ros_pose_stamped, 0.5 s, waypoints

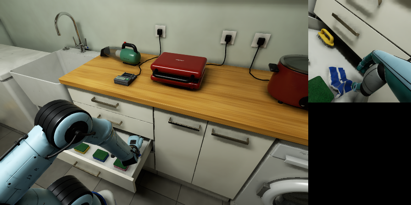R 583 -301 122, 27 -12 -95, 87 -38 30, 42, tips 18 26 148, 25 86 149, 5 86 149, -15 86 144, -33 88 130. Camera -63 -197 1000, 73 -29 -62, -38 -92 -2
pose: {position: {x: 0.5834, y: -0.3013, z: 0.1220}, orientation: {x: 0.828, y: 0.540, z: 0.084, w: 0.126}}
gripper: {position: 0.0419}
thumb: {thumb_x: 0.0179, thumb_y: 0.0258, thumb_z: 0.1481}
index: {index_x: 0.0250, index_y: 0.0855, index_z: 0.1494}
middle: {middle_x: 0.0048, middle_y: 0.0856, middle_z: 0.1488}
ring: {ring_x: -0.0147, ring_y: 0.0860, ring_z: 0.1444}
little: {little_x: -0.0329, little_y: 0.0883, little_z: 0.1299}

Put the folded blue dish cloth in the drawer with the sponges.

pose: {position: {x: 0.5803, y: -0.3218, z: 0.1216}, orientation: {x: 0.836, y: 0.505, z: 0.115, w: 0.183}}
gripper: {position: 0.0418}
thumb: {thumb_x: 0.0182, thumb_y: 0.0262, thumb_z: 0.1483}
index: {index_x: 0.0250, index_y: 0.0851, index_z: 0.1491}
little: {little_x: -0.0328, little_y: 0.0882, little_z: 0.1298}
